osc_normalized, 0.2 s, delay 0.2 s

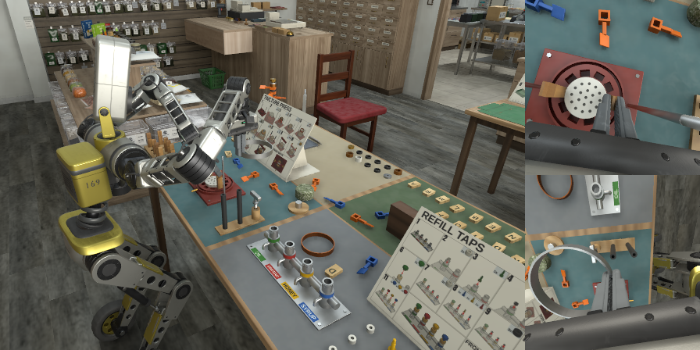R 318 -377 299, 0 0 -100, -100 4 0, 3. L 389 -130 97, 46 -8 -88, -17 -99 0, 8. Base. Camera -343 -1265 817, 57 67 -48, 76 -65 0

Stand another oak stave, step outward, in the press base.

[0.000, 0.000, 0.000, 0.000, 0.000, 0.000, 0.99, 0.000, 0.000, 0.000, 0.000, 0.000, 0.000, 1.00, 0.000, 0.000, 0.000]
